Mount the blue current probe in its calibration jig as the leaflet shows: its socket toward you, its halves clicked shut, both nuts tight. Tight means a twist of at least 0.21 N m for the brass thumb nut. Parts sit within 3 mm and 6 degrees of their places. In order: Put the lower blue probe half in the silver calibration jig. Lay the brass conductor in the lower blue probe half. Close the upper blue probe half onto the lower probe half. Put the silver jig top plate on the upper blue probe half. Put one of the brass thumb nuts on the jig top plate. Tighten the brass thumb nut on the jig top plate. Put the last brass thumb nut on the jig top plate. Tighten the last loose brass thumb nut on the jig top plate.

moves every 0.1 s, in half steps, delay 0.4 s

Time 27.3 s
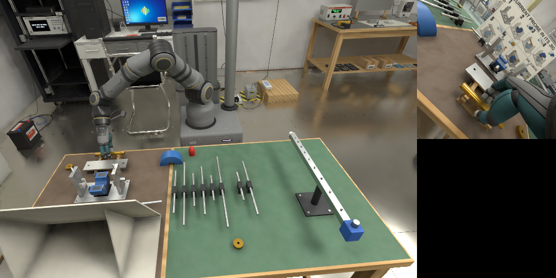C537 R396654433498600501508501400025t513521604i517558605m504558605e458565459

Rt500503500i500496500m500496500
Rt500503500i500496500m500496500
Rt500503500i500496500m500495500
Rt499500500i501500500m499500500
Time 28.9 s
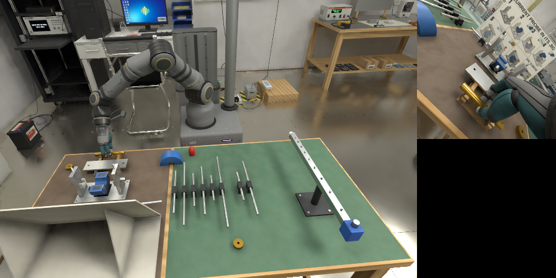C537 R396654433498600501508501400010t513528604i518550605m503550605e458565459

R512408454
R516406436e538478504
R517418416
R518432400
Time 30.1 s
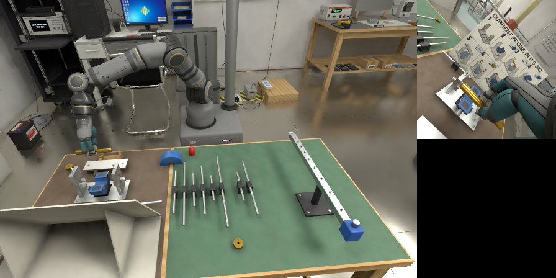C537 R402622395498600501508501400010t513527604i518550605m503550605e468563454

R502524498
hold
hold
hold
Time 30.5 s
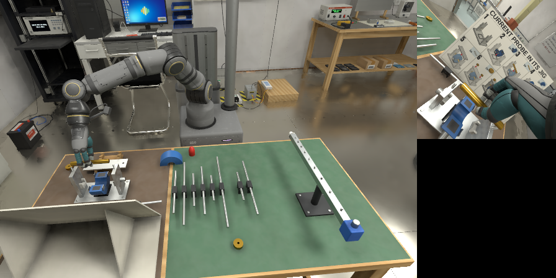C537 R404626387498600501508501400010t513527604i518550605m503550605e467566450

hold
R500504500500498498500
R498510502501498496500
R498524502501496496500
R498534500499496496500
R498544500
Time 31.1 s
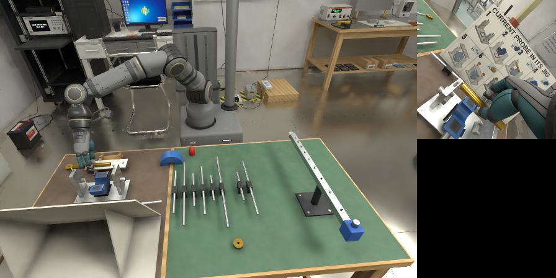C537 R404628387498600501508501400010t513527604i518550605m503550605e467567450

R498548500500498498500
R500548500
R502546498
R502538500
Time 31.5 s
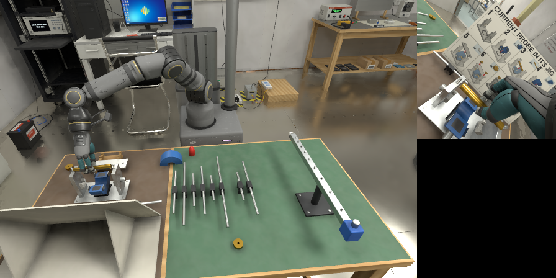C537 R404633387501600501510501401010t513527604i518550605m503550605e465569448

R500530500
R500520502
R498514500
hold
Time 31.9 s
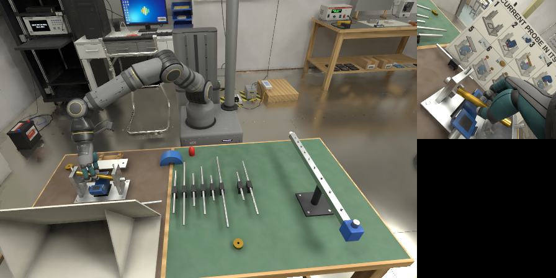C537 R404641387501600501511501401009t513528604i518550605m503549605e464571447

hold
hold
Rt500505499i499497499m500498499
R498500502t499500500i500499500m500499500
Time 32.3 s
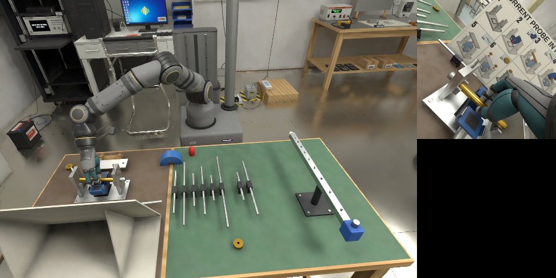C537 R404645387501600501511501401009t514528604i518550605m503550605e463572446

R498498502t500499500i500501500m500501500
R500496502t500498500i500501500m500502500
Rt500497500i500502500m500503500
R500496500
Rt500496500
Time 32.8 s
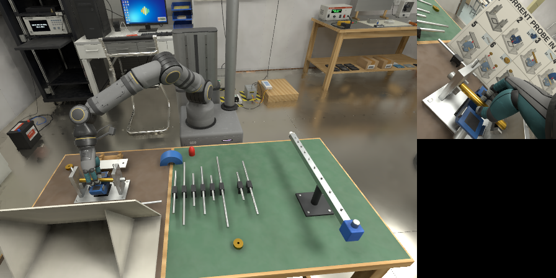C537 R404645387501600501511501401010t514528604i518551606m503550605e463572446

hold
Rt499496501
R500498500
R500488502
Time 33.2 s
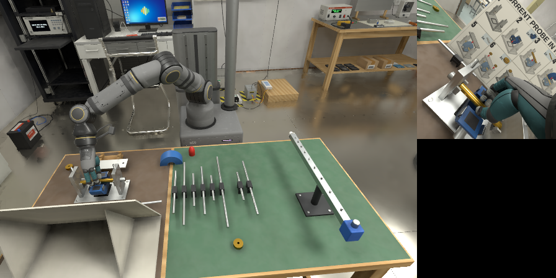C537 R404644387501600501511501401013t514527604i518553606m503553605e463572447

R500472508500500498500t499494501i500502500m500502500
R500448520501500496500t500497500m500503500
R500430535499500494500t500499500i500503500
R498418555500500492500t500499500i500504500m500504500e508468528
R503418568501500488500i500503500
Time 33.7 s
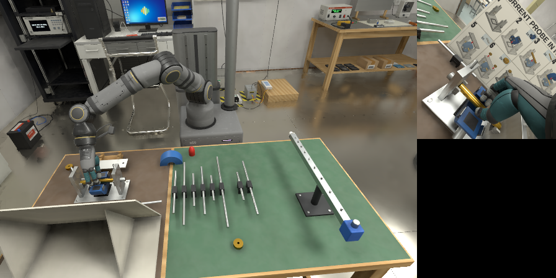C537 R404644387501600501511501401016t514524604i518553606m503553605e463571447

R521436570503498486500t499496500i500505500m500506500
R543458565503498486500t499499500i500501500m500502500
R569484556503498486500t500494500i500506500m500506500
R589504552503500486500t500498500i500501500m500501500
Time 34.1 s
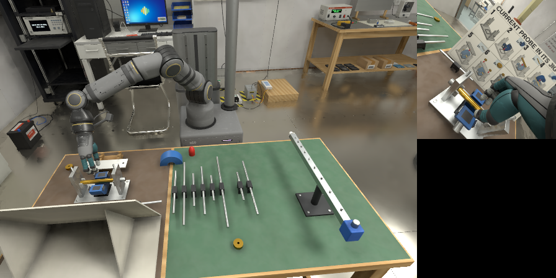C537 R404632393504600501511500401022t513521605i518556606m503556605e464567451

R604520548503498486500t500493500i500506500m500506500
R611526545503498486500t500499500i500501500m500501500
R611526545503498486500t500494500i500506500m500506500
R609524547503498484500t500499500i500501500m500501500
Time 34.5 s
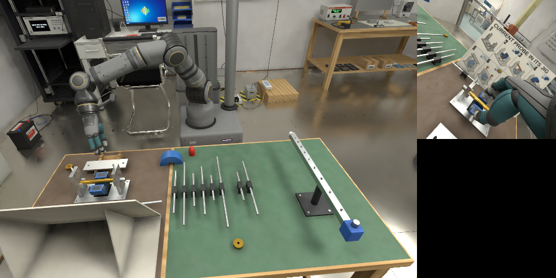C537 R410624405512599502511500401029t513519605i518560606m503561605e469559459

R609520547503498484500t500493500i500507500m501506500
R607520546503498486500t500498500i500501500m501501500
R599522542503498488500t500493500i500506500m500506500
R586526537503498488500t500498500i500502500m500502500
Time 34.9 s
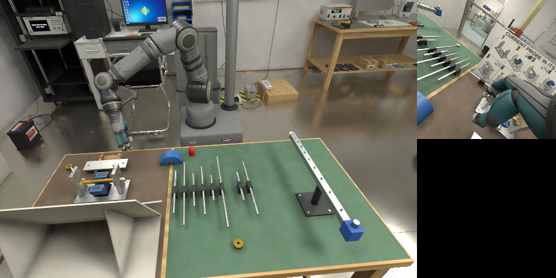C537 R432628415521598503512501401040t513513605i518566606m503566606e479550477

R560526524t500494500i500507500m500506500
R536524514501500494500
R517514506m500504500
R506506501
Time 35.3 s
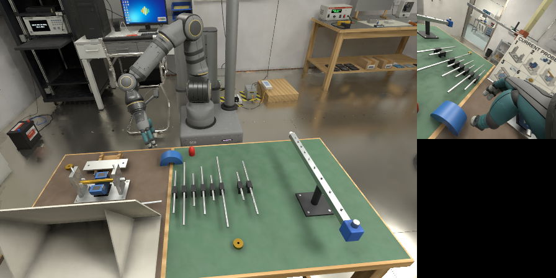C537 R451632424529596504513501401049t512508605i518570606m504570606e481548495

hold
hold
hold
Rt500499500
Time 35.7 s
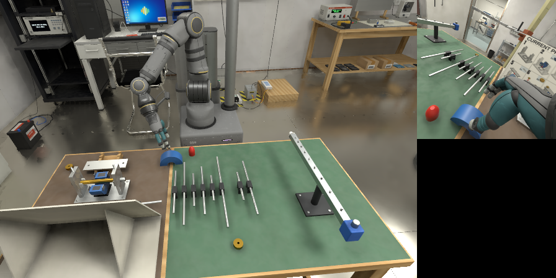C537 R458636427532595505513501401059t512504605i518575606m504575606e482548498

hold
R499500496
hold
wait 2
R500508500
